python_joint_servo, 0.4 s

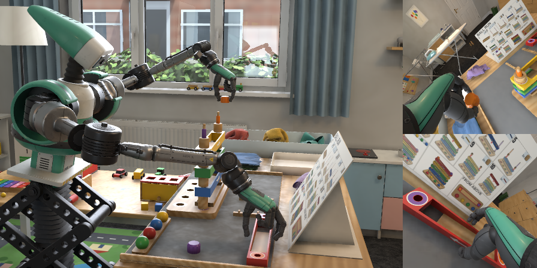R joints 90 39 -90 62 62 -49 34, 715 -294 40, 0 -5 -100, 100 -4 0, 64, tips 15 7 125, 24 86 125, 7 86 125, -10 40 66, -21 39 59. L joints 132 72 -96 98 92 -76 17, 544 332 337, 0 0 -100, -98 18 0, 19, tips 15 -22 124, 15 -69 125, 6 -44 67, -10 -42 59, -21 -40 54. Torso joints 188. Base. Camera 731 -1541 549, -14 97 -19, 99 15 1
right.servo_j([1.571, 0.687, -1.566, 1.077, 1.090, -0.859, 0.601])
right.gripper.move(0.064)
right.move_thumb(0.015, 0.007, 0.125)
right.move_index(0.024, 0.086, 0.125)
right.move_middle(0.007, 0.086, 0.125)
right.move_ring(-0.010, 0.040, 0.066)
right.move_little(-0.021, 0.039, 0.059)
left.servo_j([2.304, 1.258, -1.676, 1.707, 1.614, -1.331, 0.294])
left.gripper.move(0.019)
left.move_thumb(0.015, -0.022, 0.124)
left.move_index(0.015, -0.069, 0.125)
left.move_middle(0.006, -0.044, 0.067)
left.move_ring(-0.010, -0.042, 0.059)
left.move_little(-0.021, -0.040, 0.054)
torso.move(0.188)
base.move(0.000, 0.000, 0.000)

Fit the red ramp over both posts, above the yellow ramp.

right.servo_j([1.557, 0.678, -1.566, 1.060, 1.084, -0.843, 0.600])
right.move_index(0.024, 0.087, 0.125)
left.gripper.move(0.005)
left.move_thumb(0.015, -0.027, 0.123)
left.move_index(0.016, -0.064, 0.124)
